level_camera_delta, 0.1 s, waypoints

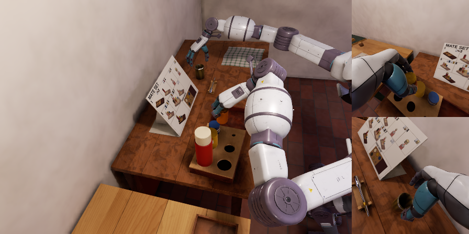R 44 892 1469, 0 100 0, -95 0 -30, 92, tips 21 2 153, 30 114 155, 6 114 155. L 110 714 780, -21 90 38, 88 1 47, 39, tips 22 -28 153, 31 -86 154, 6 -88 154. Base. Camera 1027, -9 69 72, 99 13 0

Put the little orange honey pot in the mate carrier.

R500501501500500500501t500500500i500500500m500500500 L530560490499497498486t504470492i499520494m501510497 B500500500
